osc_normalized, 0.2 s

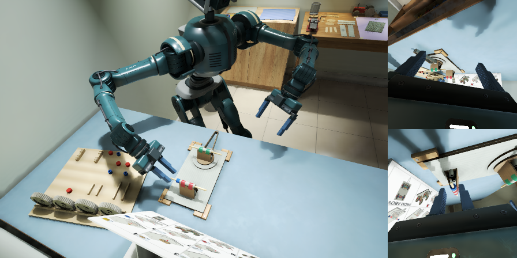R 402 -520 89, 62 33 -71, -48 88 -1, 28. L 485 -107 127, -10 -56 -82, 98 -18 0, 110. Base. Camera 825 -676 712, -61 40 -69, 61 79 -9

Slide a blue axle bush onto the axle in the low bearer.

[-0.119, -0.081, 0.061, -0.064, 0.110, 0.006, 0.44, 0.000, 0.000, 0.000, 0.000, 0.000, 0.000, -1.00, 0.000, 0.000, 0.000]
